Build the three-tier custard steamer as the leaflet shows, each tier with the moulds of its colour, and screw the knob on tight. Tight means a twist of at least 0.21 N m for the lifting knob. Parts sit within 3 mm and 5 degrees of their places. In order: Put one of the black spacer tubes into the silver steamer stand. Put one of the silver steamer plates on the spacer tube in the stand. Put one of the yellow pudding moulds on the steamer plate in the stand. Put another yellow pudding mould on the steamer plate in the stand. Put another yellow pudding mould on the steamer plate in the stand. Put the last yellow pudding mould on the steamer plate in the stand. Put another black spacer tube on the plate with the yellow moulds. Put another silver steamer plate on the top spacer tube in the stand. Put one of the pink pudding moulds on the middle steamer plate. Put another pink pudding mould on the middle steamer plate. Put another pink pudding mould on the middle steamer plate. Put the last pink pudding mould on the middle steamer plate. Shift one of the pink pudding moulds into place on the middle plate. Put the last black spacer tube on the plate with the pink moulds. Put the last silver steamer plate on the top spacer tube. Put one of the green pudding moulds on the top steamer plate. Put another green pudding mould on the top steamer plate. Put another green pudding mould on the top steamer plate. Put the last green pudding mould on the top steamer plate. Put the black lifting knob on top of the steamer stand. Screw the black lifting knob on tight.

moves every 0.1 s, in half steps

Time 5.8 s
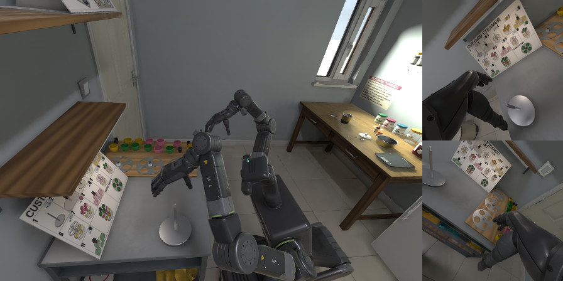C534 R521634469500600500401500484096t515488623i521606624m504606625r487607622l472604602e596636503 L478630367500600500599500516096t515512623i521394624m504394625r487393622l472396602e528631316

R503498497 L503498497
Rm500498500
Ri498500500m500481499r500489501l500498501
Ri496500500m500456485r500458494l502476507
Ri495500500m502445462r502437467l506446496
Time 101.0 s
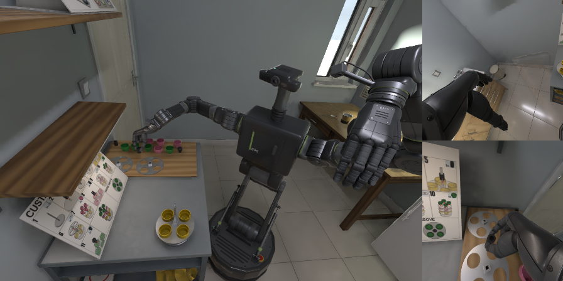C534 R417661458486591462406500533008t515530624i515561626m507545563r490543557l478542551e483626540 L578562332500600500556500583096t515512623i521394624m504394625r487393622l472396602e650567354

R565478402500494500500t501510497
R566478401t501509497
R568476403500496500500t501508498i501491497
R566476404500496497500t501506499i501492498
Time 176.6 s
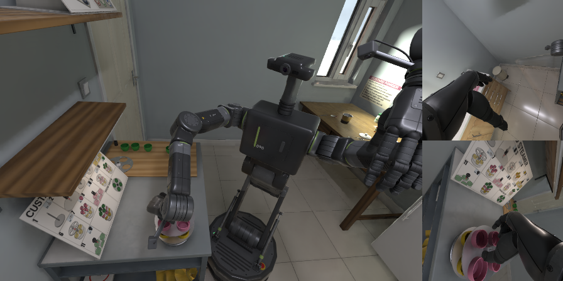C534 R470659357517594530412501547039t515509624i515584625m506544575r490540566l478539560e484591407 L579550318500600500556500583096t515512623i521394624m504394625r487393622l472396602e644560338

R500512503498498501500
hold
R500502503500500500500
hold
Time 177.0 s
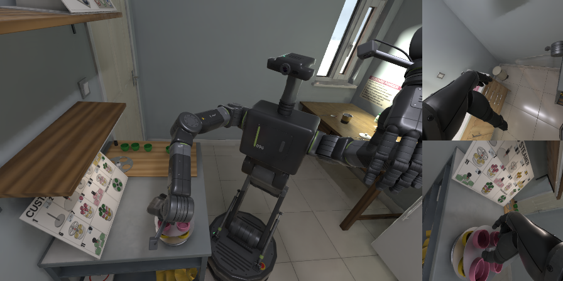C534 R470660357516594530412500547039t515509624i515584625m506544575r490540566l478539560e484592407 L579550319500600500556500583096t515512623i521394624m504394625r487393622l472396602e644560338

hold
hold
hold
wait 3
R500506500
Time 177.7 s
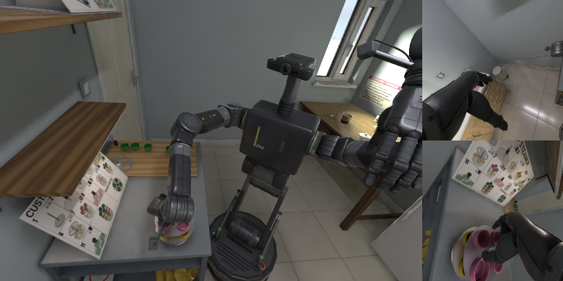C534 R470660357516594530412500547039t515509624i515584625m506544575r490540566l478539560e484592407 L579550319500600500556500583096t515512623i521394624m504394625r487393622l472396602e644560338

R500514500
R501524502
R500528503t500502500i500497500
R500524503t500504500i500495500
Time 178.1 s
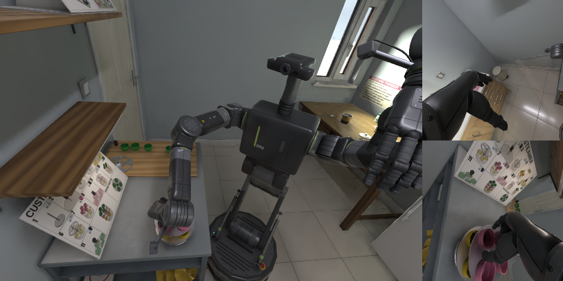C534 R470666357516594530412500547038t515510624i515583625m506544575r490540566l478539560e484595406 L579550319500600500556500583096t515512623i521394624m504394625r487393622l472396602e644560338

R500514503t500504500
R500504503t500504500i500495500
Rt500504500i500495500
Ri500495500
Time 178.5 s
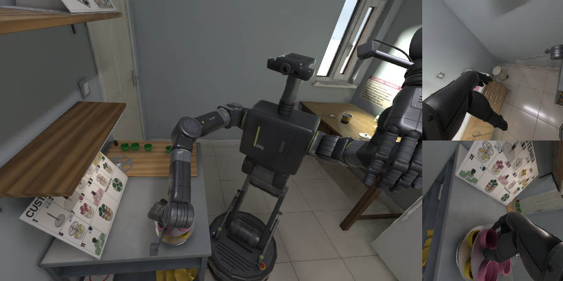C534 R470667357516594530412500547030t515515624i515576625m506544575r490540566l478539560e484597406 L579550319500600500556500583096t515512623i521394624m504394625r487393622l472396602e644560338

Rt500504500i500495500
Rt500501500i500498500
Rt501505499i501495499m500500499r500500499l501500499
Rt501510499i501491499m500500497r500500497l501500497
Ri501490499
R500496500t500511499i501489499m500500497r500500497
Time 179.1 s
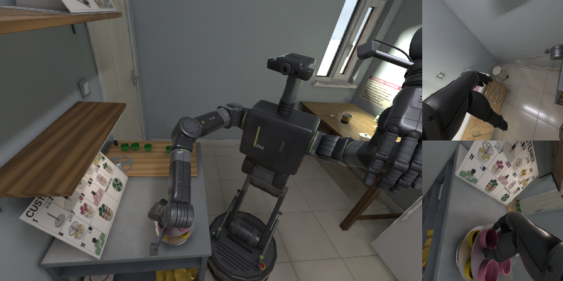C534 R470667357516594530412500547028t515516624i515574626m507544572r490540563l479539557e484597406 L579550319500600500556500583096t515512623i521394624m504394625r487393622l472396602e644560338

Ri501489498m500500497r500500497l500500498
R502498499m500500497l500500498
Rm500500497r500500497l500500498
R501498502t501511498m500500497r500500497l501501498
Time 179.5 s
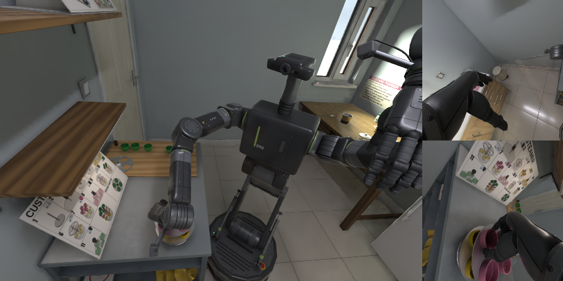C534 R470667356516594530412500547027t515516624i515574625m507544569r490540561l479540555e485597405 L579550319500600500556500583096t515512623i521394624m504394625r487393622l472396602e644560338

hold
R500498503m500500497r500501497l500501498
R500500503t501506499i501495499m500500499r500500499l500500499
Rt500500501i500499500m500500501r500500501l500499501
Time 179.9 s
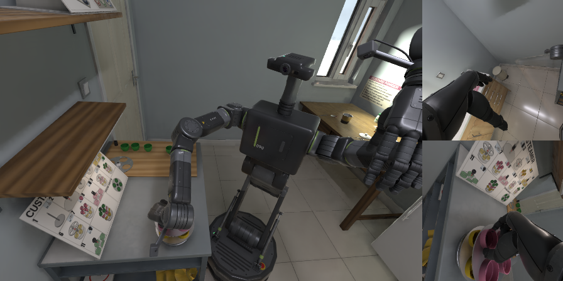C534 R470667356516594530412500547028t515516624i515574625m507544565r490541558l479541553e485597405 L579550319500600500556500583096t515512623i521394624m504394625r487393622l472396602e644560338

Rt500499500i500501500m500500502
Rt500498500i500501500
Rt500498500i500502500
Rt500497500i500503500
Rt500493500i500509500m500500503r500500502l500500502
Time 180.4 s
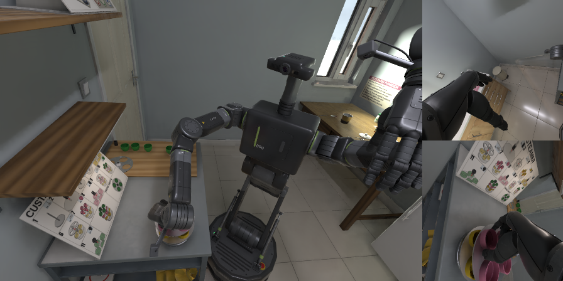C534 R470667356516594530412500547033t515512624i515578625m507544567r490540559l479540554e485597405 L579550319500600500556500583096t515512623i521394624m504394625r487393622l472396602e644560338

Rt500496500m500500505r500500504l500499502
Ri500505500m500500505l501499503
Rm500500504r499501503
Rr500500502l500500502
Rr500500502
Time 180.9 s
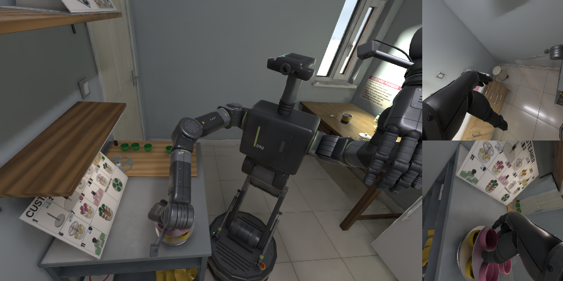C534 R470667356516594530412500547040t515509624i515584626m507544574r490540565l479539558e485597405 L579550319500600500556500583096t515512623i521394624m504394625r487393622l472396602e644560338

Rr500500502l500500502
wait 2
R500482503
R495466507
R482448522497500503500
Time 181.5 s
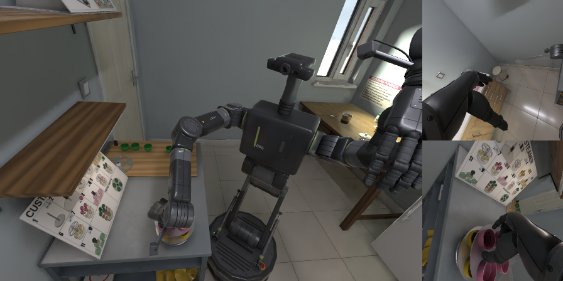C534 R470664356516594530412500547040t515509624i515584626m507544574r490541566l479539559e485595406 L579550319500600500556500583096t515512623i521394624m504394625r487393622l472396602e644560338

R466446546495502504500e460450549
R449466573493502504500e442452571
R439492592493502504500
R435512600491502505500
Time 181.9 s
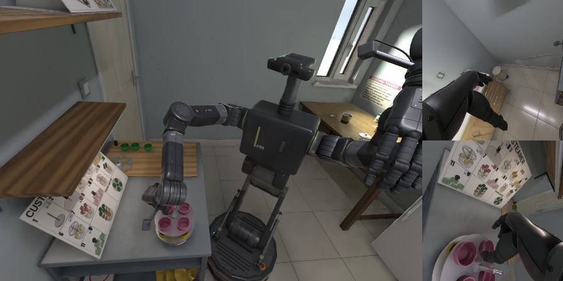C534 R461658369514596526412500547040t515509624i515584626m507544574r490541566l479539559e474587419 L579550319500600500556500583096t515512623i521394624m504394625r487393622l472396602e644560338

R435512600491502505500
R435512603489502506500
R436512602489502506500e455492609
R438512601489502506500e464496607
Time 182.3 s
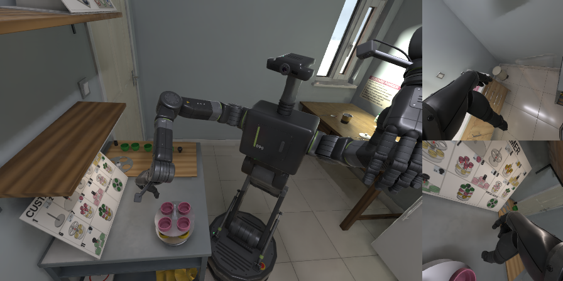C534 R448661389510598518413500549040t515509624i515584626m507544574r490541566l479539559e462585441 L579550319500600500556500583096t515512623i521394624m504394625r487393622l472396602e644560338

R438512601491502508500e473498608
R438512601488502507500e475520617
R438512601488502507500t500502500i500498500e480536620
R438512601488504507500t500508500i500492500e489544628
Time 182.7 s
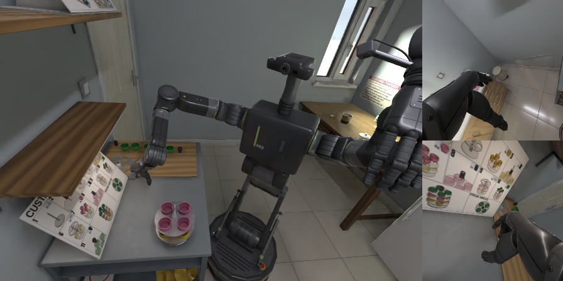C534 R435664408506599510413500550040t515509624i515584626m507544574r490541566l479539559e457588465 L579550319500600500556500583096t515512623i521394624m504394625r487393622l472396602e644560338

R438514601489504509500t500511500i500489500e500546622
R438514601488502510500t500511500i500494500e510548622
R437512599486502509500t501503499i501496499e519542614
R436512602486502509500t500498500i500497500
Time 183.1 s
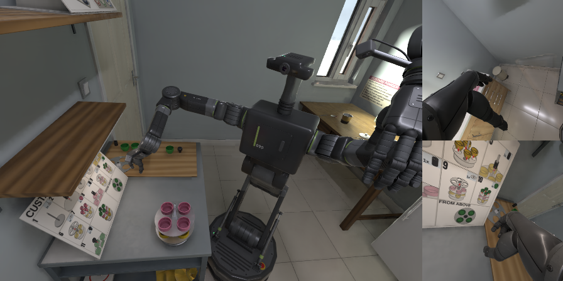C534 R423667426501600503414499551024t515520625i515575626m507544574r490541566l479539559e458597489 L578550319500600500556500583096t515512623i521394624m504394625r487393622l472396602e644560338

R438510601488502507500t500498500i500499500
R439512599489502509500t500504500i500496500
R437512599489504509500t500502500i500499500
R435512598489504509500t500502500i500498500
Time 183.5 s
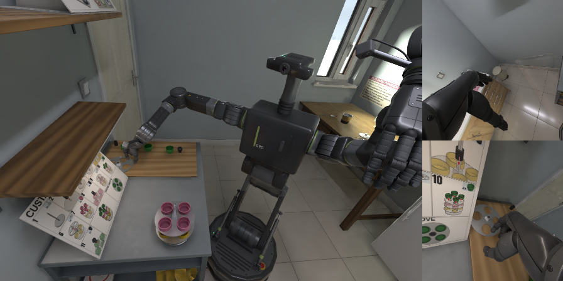C534 R408670448495600493415500553022t515521624i515572625m507544574r490541566l479539559e466604508 L579550319500600500556500583096t515512623i521394624m504394625r487393622l472396602e644560338

R435510598488502507500t500506499i501494499m500500499r500500499l500501499
R437508596488502507500t500501500i500501500m500500501r500499500l500501500
R434506596489502509500i500502500
R433506594489502509500r500500501l500500501e524516529
